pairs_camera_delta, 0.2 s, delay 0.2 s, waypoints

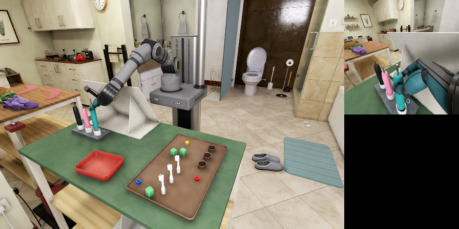R -398 -32 891, -73 60 33, 6 -43 90, 11, tips 14 23 104, 13 55 105, 6 38 53. Base. Camera 507, -4 -90 -43

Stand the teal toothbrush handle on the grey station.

position x=+0 y=+6 z=+5 rotation rx=+0.0 ry=+0.6 rz=+0.3 grip=-11 thumb thumb_x=+2 thumb_y=+15 thumb_z=-5 index index_x=+2 index_y=-16 index_z=-5 middle middle_x=+0 middle_y=+0 middle_z=+0 | base forward=+0 left=-1 turn_left=+0.0
